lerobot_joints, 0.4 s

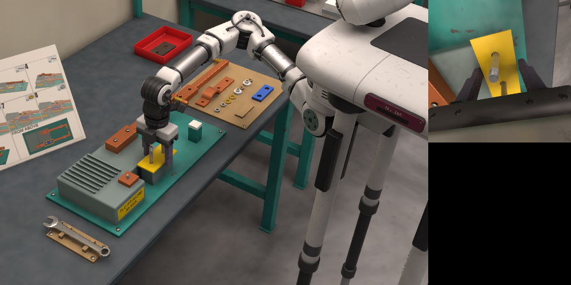R joints 15 105 -92 113 -77 82 -3, 577 302 930, 0 0 -100, -98 -17 0, 64. Torso joints 625. Base. Camera -383 1175 2044, 51 -59 -63, -73 -68 5
{"j1.pos": 15.2, "j2.pos": 104.7, "j3.pos": -92.4, "j4.pos": 113.3, "j5.pos": -77.5, "j6.pos": 82.1, "j7.pos": -3.1, "grip.pos": 58, "t1.pos": 624.8, "forward.pos": 0.0, "left.pos": 0.0, "turn_left.pos": 0.0}

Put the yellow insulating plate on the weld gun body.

{"j1.pos": 15.5, "j2.pos": 105.4, "j3.pos": -91.2, "j4.pos": 113.2, "j5.pos": -76.4, "j6.pos": 82.8, "j7.pos": -3.3, "grip.pos": 64, "t1.pos": 624.8, "forward.pos": 0.1, "left.pos": 0.0, "turn_left.pos": 0.0}
